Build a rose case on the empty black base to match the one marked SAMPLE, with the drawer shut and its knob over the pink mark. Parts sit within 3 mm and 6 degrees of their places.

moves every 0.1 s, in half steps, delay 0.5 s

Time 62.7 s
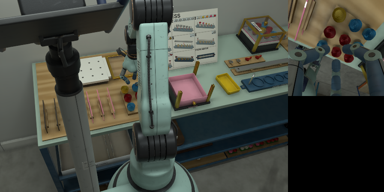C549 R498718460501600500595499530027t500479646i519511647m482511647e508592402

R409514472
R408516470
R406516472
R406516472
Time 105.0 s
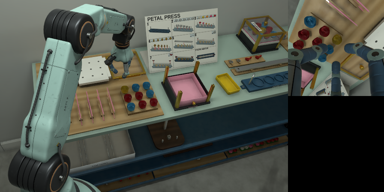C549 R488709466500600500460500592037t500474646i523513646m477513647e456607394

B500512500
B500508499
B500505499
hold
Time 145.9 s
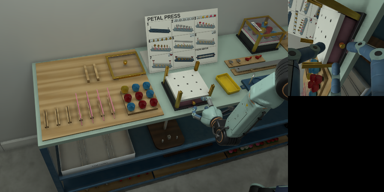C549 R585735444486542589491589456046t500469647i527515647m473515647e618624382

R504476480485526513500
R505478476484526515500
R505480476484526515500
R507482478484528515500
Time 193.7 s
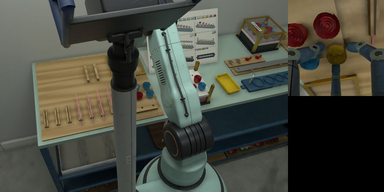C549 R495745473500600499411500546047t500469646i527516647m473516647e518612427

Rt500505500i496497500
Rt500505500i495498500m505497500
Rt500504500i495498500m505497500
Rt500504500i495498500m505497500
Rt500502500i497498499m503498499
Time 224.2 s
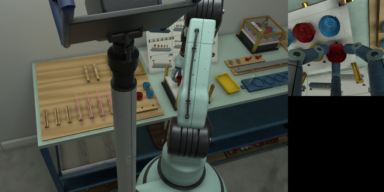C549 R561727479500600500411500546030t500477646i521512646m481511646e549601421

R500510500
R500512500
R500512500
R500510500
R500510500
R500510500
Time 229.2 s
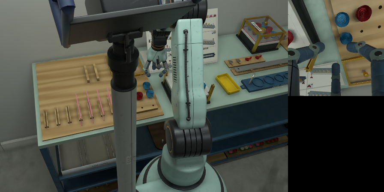C549 R526725481501600500411501546047t500468646i527515646m472516647e535601420

hold
hold
R500500500
R500502500
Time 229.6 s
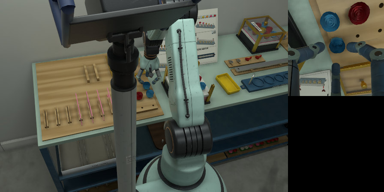C549 R522735481500600500411500546047t500468646i527515646m472516647e532606425

R501512501
R501522501
R500526503
R497526503
R499526501
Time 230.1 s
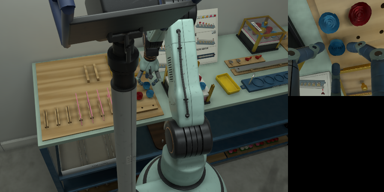C549 R522737481500600500411500546047t500468646i527515646m472516647e532607427

R501524501
R501514501
hold
hold
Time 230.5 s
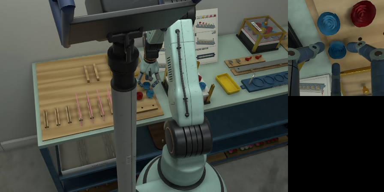C549 R522741482500600500411500546047t500468646i527515646m472516647e531611430

Rt500505500i496498500m505498500
hold
R497500500t500505500i496498500m505498500
Rt500505500i496498500m504497500
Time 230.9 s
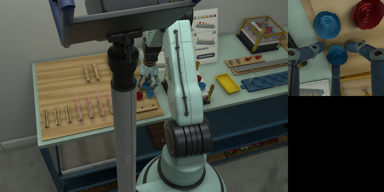C549 R522745482500600500411500546047t500468646i527515646m472516647e531613432

R500500500t500505500i496498500m504497500
Rt500505500i496498500m504497500
Rt500499500i500499500m502499500
Rt500503499i496497498m504497498
Rt500507497i491495496m509495496
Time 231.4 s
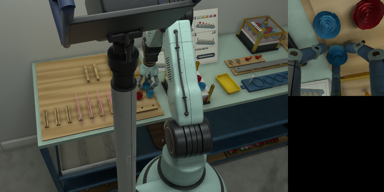C549 R522745482500600500411500546038t500473646i523513646m477514647e531613431

hold
Rt500506498i493496497m507496497
Rt500504499i495497498m505497498
hold
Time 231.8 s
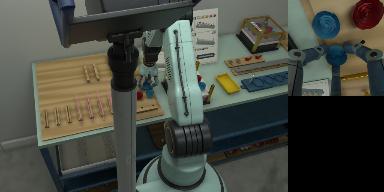C549 R522745482500600500411500546033t500476647i522512647m479512647e531613431

Rt500504498
hold
hold
R500490500
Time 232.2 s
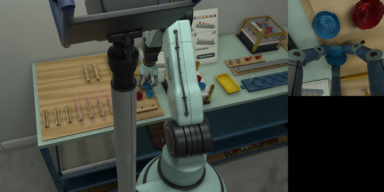C549 R522745482500600500411500546031t500477646i521512646m480511647e531613431

R500482500
R500476500
R500476500
R500474500
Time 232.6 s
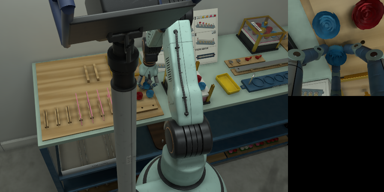C549 R522745482500600500411500546031t500476646i521512646m480511647e531613431

R500470500
R504456502
R513442505
R525434507
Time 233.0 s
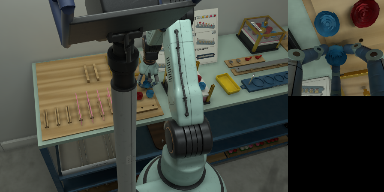C549 R522741482500600500411500546031t500476646i521512646m480511647e531610429

R536430507
R550432511
R559440514t500505498i494496497m506496497
R569458519t500506498i493496497m507496497
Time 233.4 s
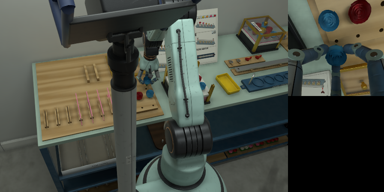C549 R522735482500600500411500546031t500476646i521512646m480511647e532607426

R577472522t500505499i494496498m506497498
R580482522t500504499i495497498m505497498
R581488521
R583492519
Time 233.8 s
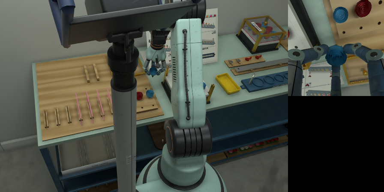C549 R530720484500600500411500546031t500476646i521512646m480511647e537600419

R584494521
R584496521
R583498519
R580510519
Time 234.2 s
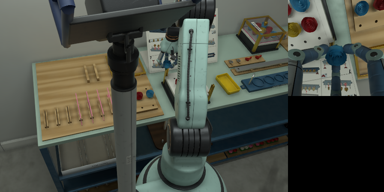C549 R548713489499600500411499546031t500476647i521512646m480511647e545599419

R574522519
R556538514
R534546507
R514542503
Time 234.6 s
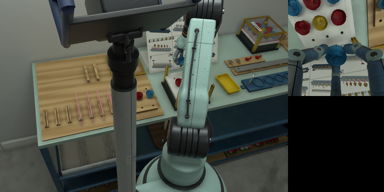C549 R564711493499600500411500546031t500476647i521512646m480511646e550601422

R503532503
R499516501
hold
hold
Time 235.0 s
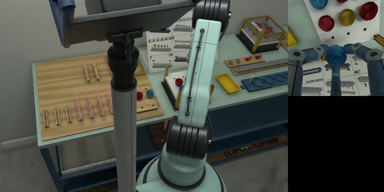C549 R580717497499600500411500546031t500476647i521512646m480511647e559608428

R500512500
R500524500
R500530500
R500526500
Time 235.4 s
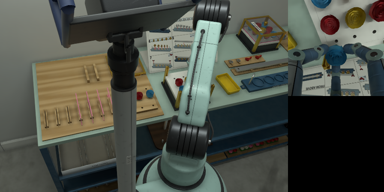C549 R581723498500600500411500546031t500476647i521512646m480511647e559610430

R500516500
R500506500
hold
hold
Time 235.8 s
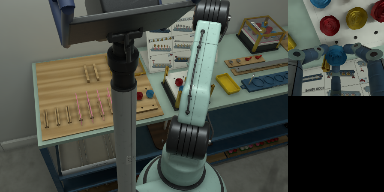C549 R581725498500600500411500546031t500476647i521512646m480511646e559612431

R500502500
R500504500
R499508501
R499510501
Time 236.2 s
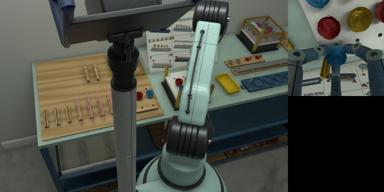C549 R581729498500600500411500546031t500476647i521512646m480511646e560613433

R500510503
R500510500
R500508500
R500508500
R500510500
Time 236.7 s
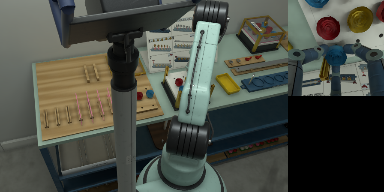C549 R581730498500600500411500546031t500476647i521512646m480511646e560614433

R500510500
R500508500
R500500500
Rt500505498i494497498
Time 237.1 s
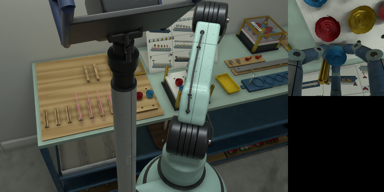C549 R581732498500600500411500546031t500476647i521512646m480511646e560615434

Rm506496498
hold
Ri494496498
hold
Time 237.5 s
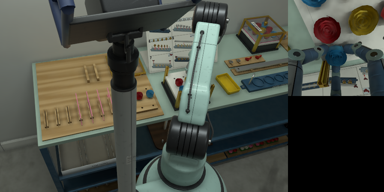C549 R581734498500600500411500546031t500477646i521512646m480511646e560616434

hold
Rt500502499i497498499m503498499
Rt500499500i500501500m499500500
Rt500498500i502501500m498501500
Rt500497500i503502500m497502500
hold
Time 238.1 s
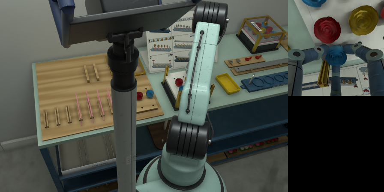C549 R581734498500600500411500546033t500476646i521512647m479512647e560616434

Ri501501500m498502500
Rt500499500
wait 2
Rt500501500i499499500m501499500
R500492500t500504500i496497500m505497500
R500478500t500502500i499499500m502499500
R501470499t500498500i502501500m498501500
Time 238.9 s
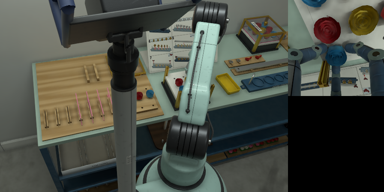C549 R581734498500600500411500546039t500473646i524514646m476514647e560616434

R500468500t500499500i501501500m498501500
R501462501t500496500i503502500m496502500
R500452500t500499500i501501500m499501500
R501444499t500496500i503502500m497502500
R499444499
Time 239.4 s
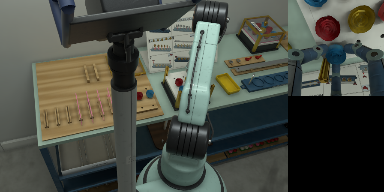C549 R581731498500600500411500546034t500475646i522513647m479513647e560615434

R499462499i502501500
R500484500
hold
hold
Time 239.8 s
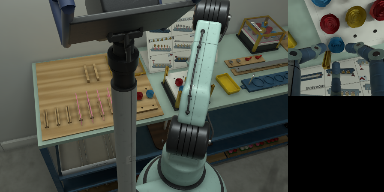C549 R581721498500600500411500546041t500472646i524514647m475514647e559611430

R497500500
R486498494
R474498486
R456498478
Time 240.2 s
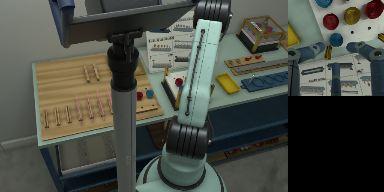C549 R581715498500600500411500546046t500469646i526515647m473516647e558607427

R439498472i501500500
R425498465
R414498462
R413498461
R413498458
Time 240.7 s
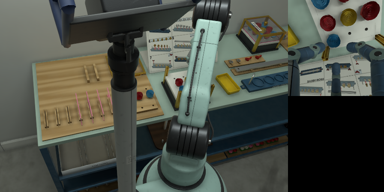C549 R577714496500600500411500546046t500469646i526515647m473516647e555605425

R414500456
R416504458
R414510456
R417518457
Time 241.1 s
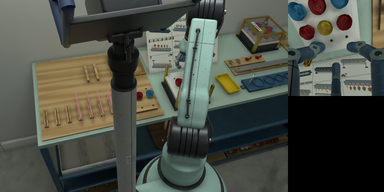C549 R563714489500600500411500546046t500469646i527515647m473516647e550600420

R417528459
R420536462
R422546465
R429554470
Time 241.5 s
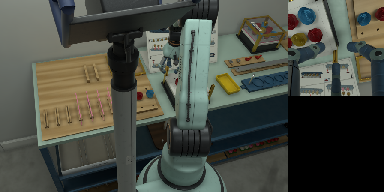C549 R542715479500600500411500546046t500469646i527516647m473516647e540595412

R446558476
R461558481
R476550489
R489538494
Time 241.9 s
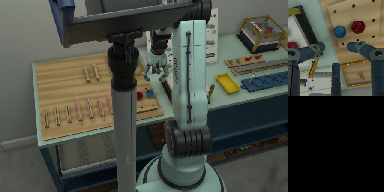C549 R526720471501600500411500546046t500469646i527515647m473516647e535594411

R496518498
hold
R500500500
hold
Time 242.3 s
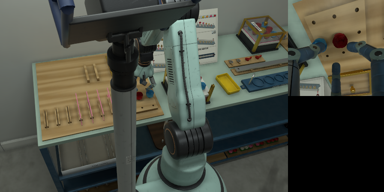C549 R514732465500600500411500546046t500469646i527515647m473516647e529599416

R500502500
R500512500
R501522501
R501526501
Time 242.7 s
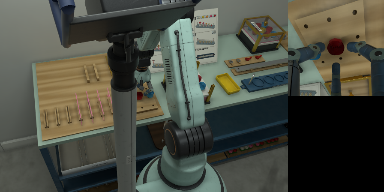C549 R512737464500600500411500546046t500469646i527515647m473516647e527602419

R501526501
R500524500
R500522500
R500514500
hold
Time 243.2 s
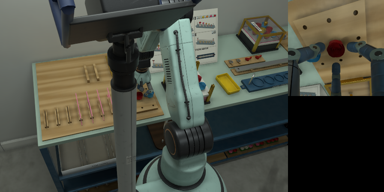C549 R512740464500600500411500546046t500469646i527515647m473516647e527603421

R500500500
hold
Rt500505500i495498500m505497500
hold
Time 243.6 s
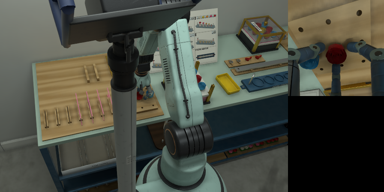C549 R512745464500600500411500546046t500469646i527515647m473516647e526607424

Rt500505500i495498500m505497500
Rt500505500i495497500m505497500
Rt500505500i496497500m505497500
Rt500505500i495497500m505497500
Rt500502499i497498498m504498498
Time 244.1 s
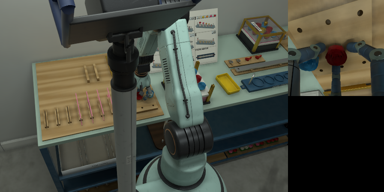C549 R512746465500600500411500546039t500473646i524514647m476514647e526607424

Rt500505497i492495496m508495496
Rt500506497i491494495m509494495
Ri491495496m508495496
hold
Ri492496497
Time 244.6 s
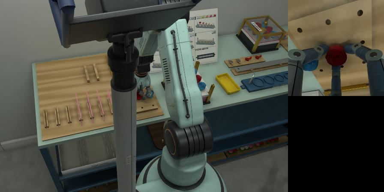C549 R512746465500600500411500546032t500476647i521513648m480512648e526607424

hold
hold
hold
hold
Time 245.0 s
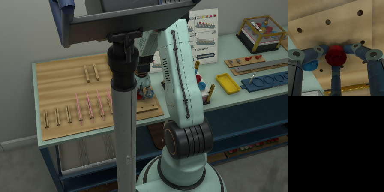C549 R512746465500600500411500546031t500476646i521512646m481511647e526607424

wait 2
R500490500
R500480500
R500476500
R500478500
R501474501
R503468500
R507456502
R511442506
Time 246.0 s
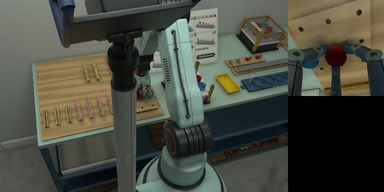C549 R512743465500600500411500546031t500476646i520512646m481511647e526605423

R522430512
R532428517
R546434523
R558446528
